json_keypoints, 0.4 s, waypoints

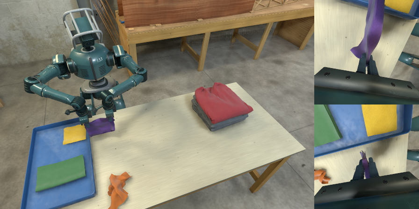R 501 -108 986, -6 0 -100, -100 2 6, 14. L 502 38 989, -5 -5 -100, -100 2 5, 6. Base. Camera 1387 59 1938, -67 23 -70, 33 95 0
{"right": {"points": [507.9, -108.2, 1105.5, 518.3, -108.4, 984.7, 484.3, -107.8, 986.6]}, "left": {"points": [508.1, 44.1, 1108.7, 488.8, 38.2, 989.7, 514.9, 37.6, 988.4]}, "base": [0.0, 0.0, 0.000]}

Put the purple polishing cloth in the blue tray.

{"right": {"points": [507.9, -108.1, 1105.5, 516.6, -108.3, 984.8, 485.9, -107.7, 986.5]}, "left": {"points": [508.1, 44.1, 1108.8, 489.1, 38.3, 989.7, 514.6, 37.7, 988.4]}, "base": [-40.2, -57.2, -0.002]}
